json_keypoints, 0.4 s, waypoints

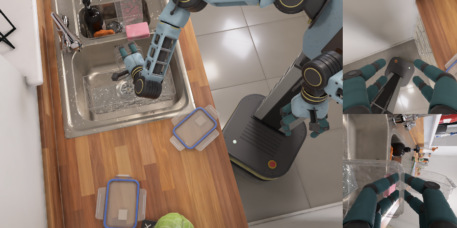R 292 -653 1012, -49 -79 -37, -19 -32 93, 0, tips 18 -5 130, 19 7 130, -19 7 131, -19 -5 130. L 292 -34 1163, 22 27 -94, 42 -89 -16, 49, tips 19 32 130, 19 -33 131, -19 -33 131, -19 33 131. Camera 681 -208 1972, -27 -17 -95, -54 84 0
{"right": {"points": [350.6, -558.2, 1055.7, 293.9, -650.1, 1002.4, 290.2, -656.4, 1021.0], "thumb": [18.4, -5.0, 130.0], "index": [18.6, 7.4, 130.1], "middle": [-18.6, 7.5, 131.0], "ring": [-18.6, -5.0, 129.8]}, "left": {"points": [265.7, -66.4, 1276.2, 306.2, -65.4, 1158.0, 277.1, -3.5, 1168.8], "thumb": [18.6, 32.4, 130.4], "index": [18.6, -33.0, 130.9], "middle": [-18.6, -32.5, 130.6], "ring": [-18.6, 33.4, 130.6]}}

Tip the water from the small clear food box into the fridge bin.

{"right": {"points": [372.0, -517.5, 1023.8, 311.5, -620.0, 1006.0, 311.1, -621.3, 1025.9], "thumb": [18.4, 17.8, 116.0], "index": [18.6, -25.8, 105.7], "middle": [-18.6, -26.5, 107.0], "ring": [-18.6, 29.5, 101.8]}, "left": {"points": [265.5, -66.4, 1276.2, 306.2, -65.8, 1158.0, 276.8, -3.4, 1168.9], "thumb": [18.6, 32.5, 130.4], "index": [18.6, -33.3, 131.0], "middle": [-18.6, -32.2, 130.7], "ring": [-18.6, 33.8, 130.5]}}
